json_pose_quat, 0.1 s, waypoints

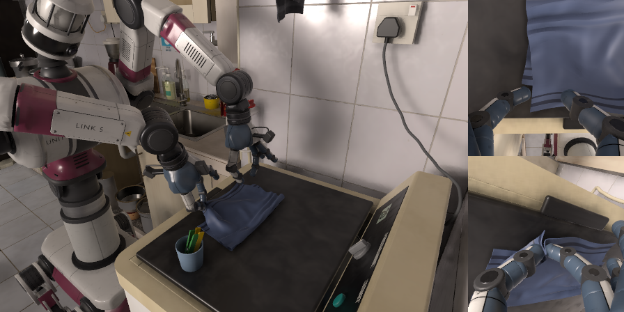R 561 60 38, 3 39 -92, -46 82 33, 0, tips 0 -11 146, 23 77 145, 0 6 147, -23 78 145. L 594 204 53, 14 -1 -99, -8 -100 0, 33, tips 0 26 145, 23 -100 132, 0 -25 146, -23 -102 129. Camera 988 -352 459, -55 70 -46, 80 60 -3
{"right": {"position": [0.561, 0.060, 0.038], "rotation": [0.064, -0.230, 0.952, 0.190], "gripper": 0.000, "thumb": [0.000, -0.011, 0.146], "index": [0.023, 0.077, 0.145], "middle": [0.000, 0.006, 0.147], "ring": [-0.023, 0.078, 0.145]}, "left": {"position": [0.594, 0.204, 0.053], "rotation": [0.001, 0.997, -0.042, 0.069], "gripper": 0.033, "thumb": [0.000, 0.026, 0.145], "index": [0.023, -0.100, 0.132], "middle": [0.000, -0.025, 0.146], "ring": [-0.023, -0.102, 0.129]}}

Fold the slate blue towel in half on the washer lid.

{"right": {"position": [0.560, 0.060, 0.037], "thumb": [0.000, 0.006, 0.138], "middle": [0.000, -0.020, 0.133]}, "left": {"position": [0.586, 0.201, 0.047], "rotation": [-0.001, 0.997, -0.001, 0.071], "index": [0.023, -0.103, 0.129], "middle": [0.000, -0.025, 0.147]}}
